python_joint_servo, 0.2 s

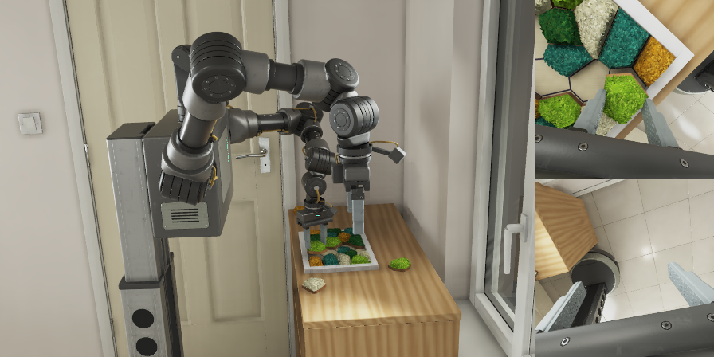R joints -18 143 17 105 -62 44 134, 449 -447 433, 0 0 -100, 0 -100 0, 110. L joints 86 43 -115 126 -69 -18 -72, 380 279 62, 0 0 -100, -89 -46 0, 48. Torso joints 764. Base. Camera 344 -1633 895, -6 95 -30, 100 4 -5
right.servo_j([-0.321, 2.500, 0.293, 1.835, -1.089, 0.772, 2.335])
right.gripper.move(0.110)
left.servo_j([1.494, 0.743, -2.001, 2.196, -1.203, -0.322, -1.259])
left.gripper.move(0.048)
torso.move(0.764)
base.move(0.000, 0.000, 0.000)

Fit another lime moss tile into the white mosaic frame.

left.servo_j([1.467, 0.738, -2.005, 2.177, -1.189, -0.344, -1.274])
left.gripper.move(0.037)
